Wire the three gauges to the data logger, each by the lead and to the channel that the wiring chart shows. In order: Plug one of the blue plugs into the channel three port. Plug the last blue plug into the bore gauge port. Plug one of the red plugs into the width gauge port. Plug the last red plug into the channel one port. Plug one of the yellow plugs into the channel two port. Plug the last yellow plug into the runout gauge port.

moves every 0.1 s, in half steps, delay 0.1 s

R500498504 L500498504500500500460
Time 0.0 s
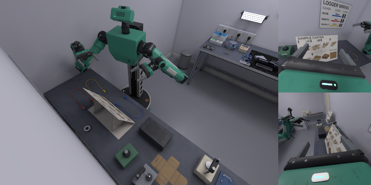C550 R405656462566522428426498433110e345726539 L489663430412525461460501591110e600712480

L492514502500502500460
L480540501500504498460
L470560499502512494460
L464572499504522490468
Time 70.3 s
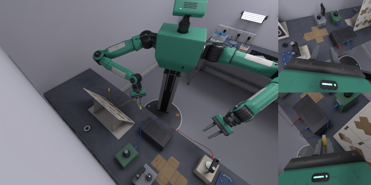C550 R503710394513585449403499475015e423660479 L598688328433571479469500595036e709624390

R591530473492536500500e579588400
R589532477492538500500e593588409
R585536480490538500500e598582421
R581538482492536500500e589534403
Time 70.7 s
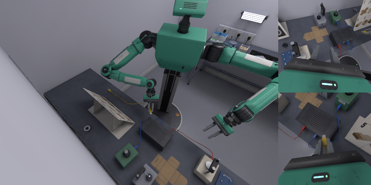C550 R523717387499582443400500502015e440679457 L598688328433571479469500595036e709624390

R574540486492536502500e580476374
R566542486492536504500e586462376
R562546486492536502500e597482401
R560548486492538502500e604502425
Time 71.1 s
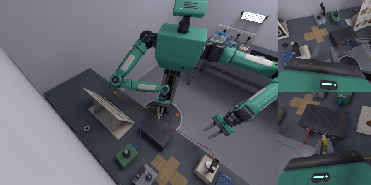C550 R540726383481578440404499529015e459680434 L599688328433571479469500595036e709624390

R556552486492536504500e608502435
R550554483492536504500e608494441
R539554479494532504500e595488451
R525554477496528504500e581488464
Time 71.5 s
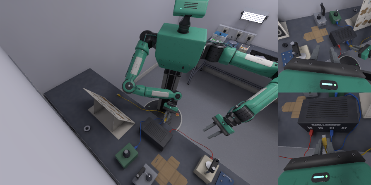C550 R553738379463573443416500555015e483679419 L599688328433571479469500595036e709624390

R505546474496518502500e553484476
R491534474498510500500e527480481
R488516486e508486488
hold
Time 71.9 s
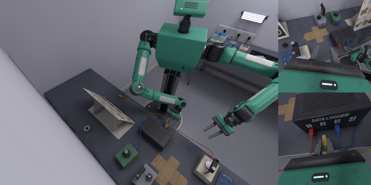C550 R555748373452570447426500567015e495676413 L599688328433571479469499595036e709624390

R498498502500500500500
hold
hold
R494496498e500492496
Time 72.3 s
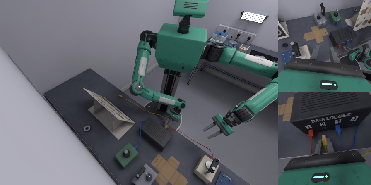C550 R555749372452571448426500567015e495675413 L598688328433571479469500595036e709624390

R488496494500502500500e500484492
R484494492e500478488
R486494492500502500500e496478490
R486494492500502500500e500478490
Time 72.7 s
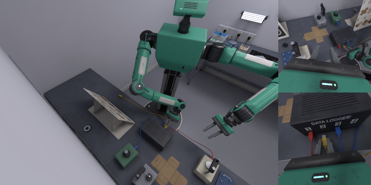C550 R553749371452570448426500568015e495672411 L598688328433571479469500595036e709624390

R484496494e500478490
R486496492e500480490
R488498494e502482490
R490496492e502484492
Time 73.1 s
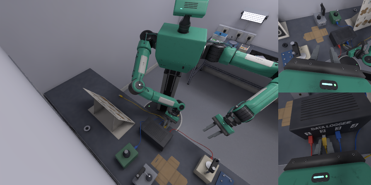C550 R550748368451570448427500568015e494668409 L599688328433571479469500595036e709624390

R490498492
R486498490
R484498488
R486498488
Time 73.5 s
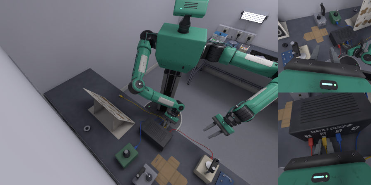C550 R548748367452571449427500568015e494665408 L599688328433571479469500595036e709624390

R484498488
R484500488496502502500
hold
hold
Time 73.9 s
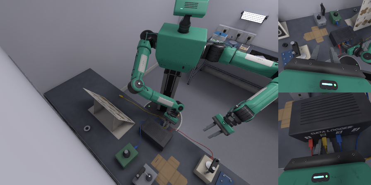C550 R548748366452571449427500569015e493665408 L599688328433571479469500595036e709624390

hold
R496498500
R500498504
R502498506
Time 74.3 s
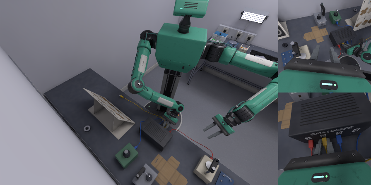C550 R547748366451571449427500569015e493665408 L599688328433571479469499595036e708624389

hold
hold
R500498504500500500521
hold
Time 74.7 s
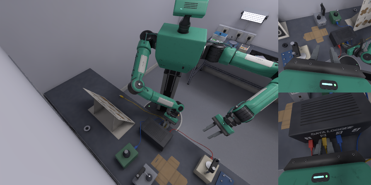C550 R548748366451570448427500569015e494665408 L598688328433571479469499595036e709624390

R500498504
hold
hold
hold
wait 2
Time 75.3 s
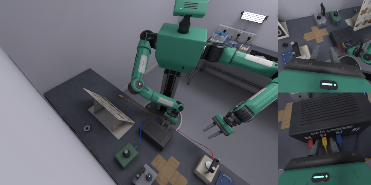C550 R548748366451570448427500569036e494666408 L598688328433571479469499595036e709624390

R498500504
R496500506
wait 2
R500498502
R502494504
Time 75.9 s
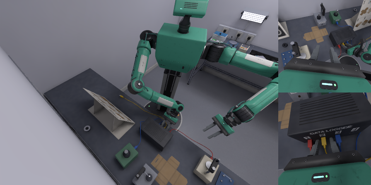C550 R547748366451570448427500569036e493666408 L598688328433571479469500595036e709624390

R508472514
R513446524500498500500
R511424534500496500500e486458488
R499412544500494500500e485426480
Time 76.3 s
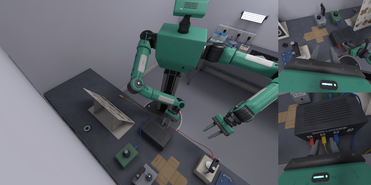C550 R549740370452570448427500568036e493663408 L598688328433571479469499595036e709624390

R475414547500490498500e462412485
R449422549502486498500
R429436546504482500500
R419446544502480500500
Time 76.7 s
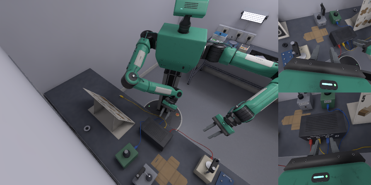C550 R543723379458571444420500561036e484647406 L599688328433571479469499595036e709624390

R413452542502480498500
R411456541504480498500
R409462539502480500500
R407466537502480500500
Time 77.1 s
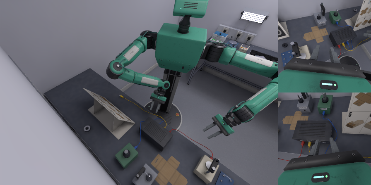C550 R524713388468573439412500547036e461634415 L598688328433571479469499595036e709624390

R405468537502480498500
R405470537502480498500 L496498506
R407472539502480498500e394474649 L479504521500502500500
R407474539502482500500e395504679 L461510541
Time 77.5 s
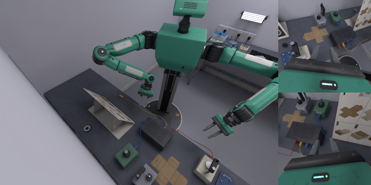C550 R503706395478574436406500533036e437622436 L598688329433571479469499595036e709624390

R405474539502482500500e408524707 L442516558500504498500
R405476539502482500500e434528716 L432518566498508498500
R405476541500482500500e462526717 L430522570498510498500
R407476541500482500500e492520708 L430522572500512498500
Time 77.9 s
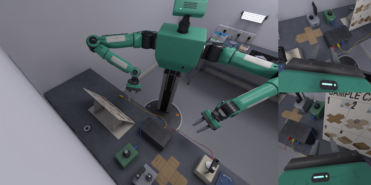C550 R482701403487575435402500519036e417626479 L585692340433572482474500597036e704623384

R407476543500484500500e512514692 L428522572500514498500
R407474545500486500500 L428522572500514500500
R411472549500490500500 L430520572500514500500
R414470554498494502500 L430522572500514498500
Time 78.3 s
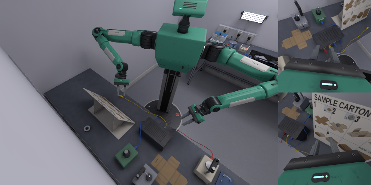C550 R461696412495576435400500508036e418629522 L568697356432572489484500599036e693624375

R424466562496502502500 L430520570500514498500
R434460572496510502500 L428520572500514498500
R452452581494522502500 L430520572500514498500e419530462
R466446583494530502500 L434520568500512500500e419530468
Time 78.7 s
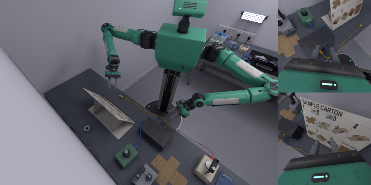C550 R445688426492574433401500512036e430632551 L552702370433574496495500600036e678631365

R468448573494526502500 L440518560500508500500e427532474
R464454561496518502500 L448516555500504500500
R463466543498510502500e545504541 L459512543500502500500
R469474529e529504525 L469508531
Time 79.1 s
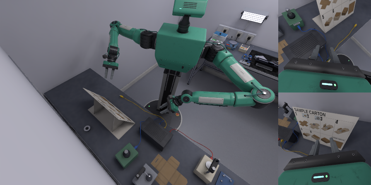C550 R437677442480571432404500529036e446635571 L538706383433574500500501600036e661638359

R482484515500502500500 L483504518
hold
hold
hold
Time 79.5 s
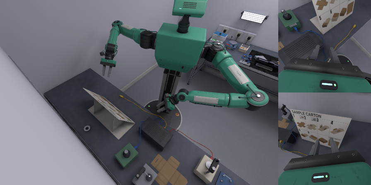C550 R433675444479571432405500530036e451635574 L535708386433575500501500600036e656642358

R504498502
hold
R506498500
hold
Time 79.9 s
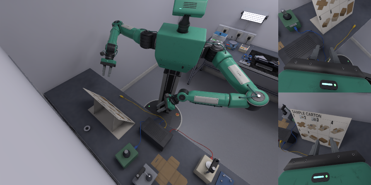C550 R433675444479571432405500530036e451635575 L535708386433574500501500600036e656642358

hold
R504498502
hold
B500500499
B500500490
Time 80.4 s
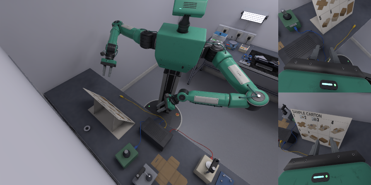C550 R434675444479571432405500530036e451635575 L535708386433574500501500600036e656642358

B500500474
L502498502 B500500457
B500500445
B500500439
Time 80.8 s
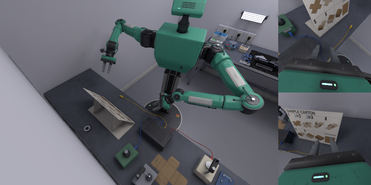C550 R430675458473571435408500539036e457635584 L525708390433574507510500599036e646642353

B500500440
B500500448
B500500463
B500500481
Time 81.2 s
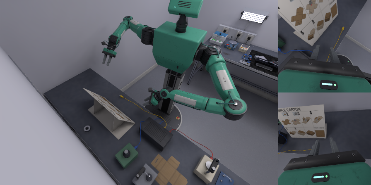C550 R426675484462571440416500554036e475635604 L509707401436574517527500596036e621642344

hold
hold
hold
hold
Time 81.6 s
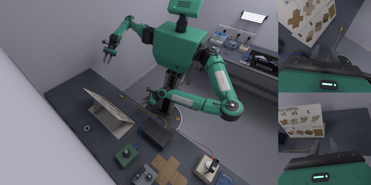C550 R426675486461571441417500555036e478635607 L507708402436574519528500596036e616642342

L485510522
L467522543500502500500
L452528561500506500500e424538516
L444528568500508500500e411536523
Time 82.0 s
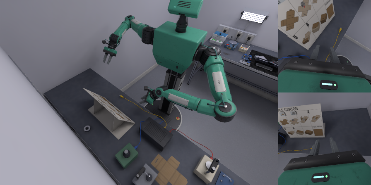C550 R426675487461571441417500555036e478635607 L502711408436575519530500595036e610646343

L442530576500510500500e407536529
L442528578500512500500e407532535
L442528580500512500500e407526539
L442528580500514500500e409524545
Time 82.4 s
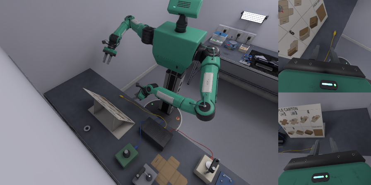C550 R426675487461571441417500555036e478635607 L488718424439575525538500593036e590654349

L442530578500514500500e413522549
L442532576500514500500e416518554
L442536574500512500500e420518558
L446542570500510500500e428522560
